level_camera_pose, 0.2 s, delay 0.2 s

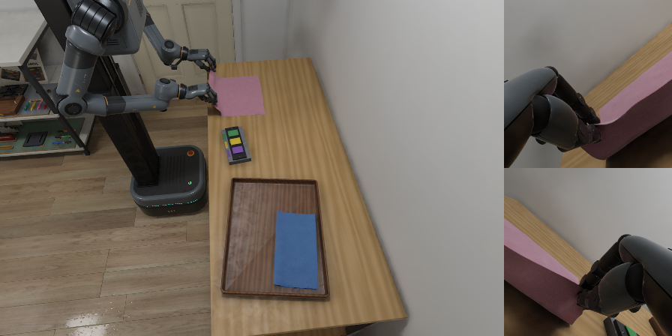R -180 875 1006, 55 84 6, 82 -55 16, 0, tips 17 41 124, 24 51 125, 6 46 124, -14 43 56. L -203 875 1239, 55 83 6, -84 55 -1, 0, tips 17 -36 125, 24 -51 125, 6 -49 125, -14 -43 57. Base. Camera 953, -1 81 59, 100 1 0
R455719502555584506582445516000t500500500i500500500m500500500r500500500 L449719560555583506416555499000t500500500i500500500m500500500r500500500 B500500500

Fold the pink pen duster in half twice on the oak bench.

R463713502542591504589458517000t504533484i498482492m500488492r500499500 L457713560541591504409541499000t504464483i498519492m500516490
